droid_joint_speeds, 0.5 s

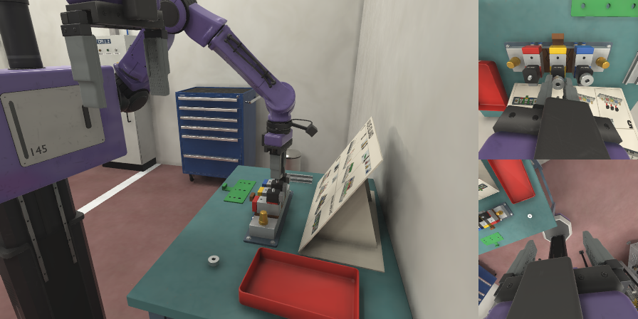R joints 145 23 60 83 99 117 -171, 478 -105 424, 0 0 -100, 0 -100 0, 94. L joints 139 -3 -21 99 37 -53 163, 507 361 139, 0 0 -100, 1 100 0, 25. Torso joints 799. Base. Camera 773 -366 468, -44 82 -35, 88 47 -2

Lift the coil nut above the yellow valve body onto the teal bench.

[0.00, 0.00, 0.00, 0.00, 0.00, 0.00, 0.00, 0.00, 0.25, -0.04, 0.17, 0.17, -0.18, -0.02, -0.48, 0.80, 0.000, 0.000, 0.000, 0.000]
